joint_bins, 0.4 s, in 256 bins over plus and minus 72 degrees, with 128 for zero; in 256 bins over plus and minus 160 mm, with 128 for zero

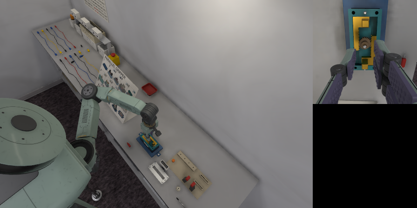R joints -51 101 71 126 69 98 18, 574 -88 131, 0 0 -100, -99 11 0, 26. Torso joints 612. Base. Camera 232 -424 1094, 45 39 -81, 68 -73 3

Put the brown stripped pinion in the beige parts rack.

128 127 129 129 129 127 128 55 128 128 128 128
